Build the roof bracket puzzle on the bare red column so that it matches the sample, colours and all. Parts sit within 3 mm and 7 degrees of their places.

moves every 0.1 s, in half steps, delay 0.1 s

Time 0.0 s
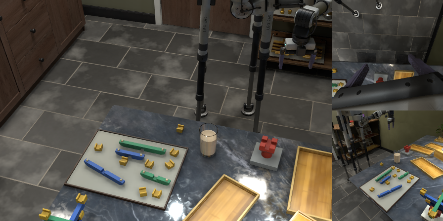C543 R625771610500600500600500497110e668736686

hold
B502498500
B508493500
B515485500
B523478499
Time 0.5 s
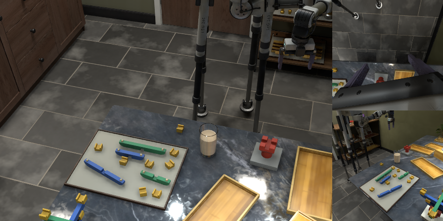C543 R624771608500600500600500497110e667736685

B529471499
B535466499
B538463500
B541461499
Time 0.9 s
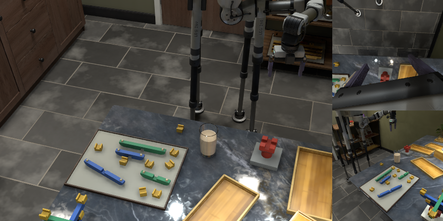C543 R610771595500600500600500496110e654736673

B542460499
B541460499
B538462499
B535466499
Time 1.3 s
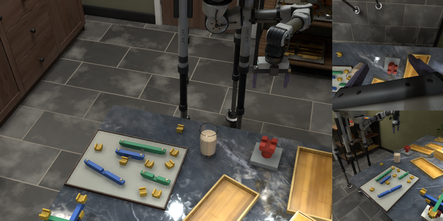C543 R592771578500600500600500496110e637736656

B530471500
B524477500
B517484500
B510491500
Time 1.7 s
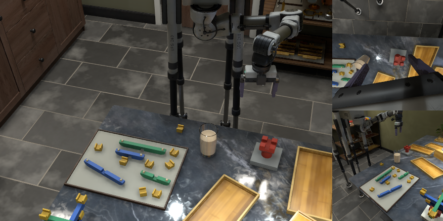C543 R578771565500600500600500496110e621736641

hold
hold
hold
hold
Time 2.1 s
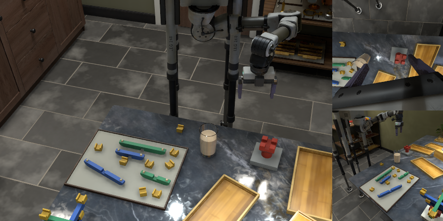C543 R578771565500600500600500496110e621736641

hold
hold
hold
R486504494500494500460e495480496
R468510485500488500460e490462485
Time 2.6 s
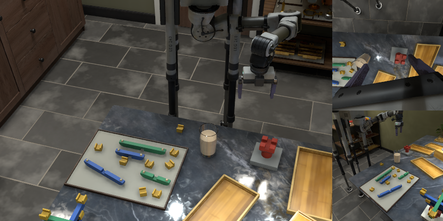C543 R578771565500600500600500496110e621736641

R443518473500478500460e484466459
R422526461500472500460e478480435
R411530453500468500460
R408530451500466500463
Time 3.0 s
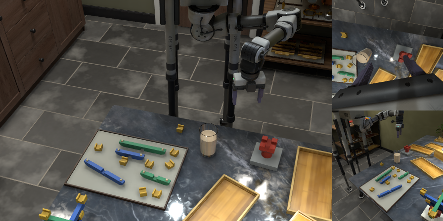C543 R567775559500600500599500511077e617729633

R408532451498466501500
R408534451498468501500
R408534451498468501500
R408534451500468500500
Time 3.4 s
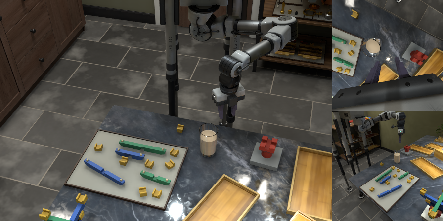C543 R545783547500600500593500538040e606728609

R408534452500466500500
R408534452498466501500
R406534451498468501500
R403534451498468501500
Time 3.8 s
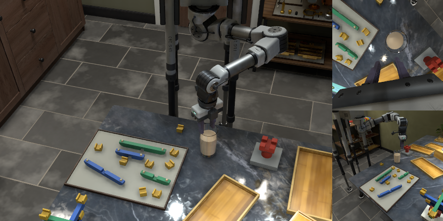C543 R528789538500600500582499557040e596729596

R406534451498466501500
R409534450498466501500
R409536450498468501500
R408540451500468500500
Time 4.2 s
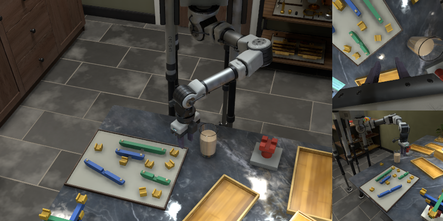C543 R507796527500600500566500575040e579733582

R410546451500468500500
R419552456498472501500
R443556466498480501500
R465554480498488501500
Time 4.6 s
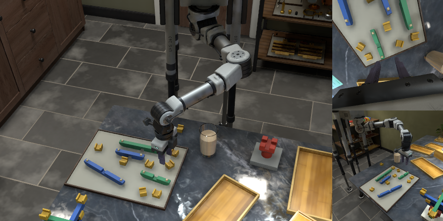C543 R489806517500600501547499588040e559739573

R484542490498494501500
R495528496
R500514500
hold
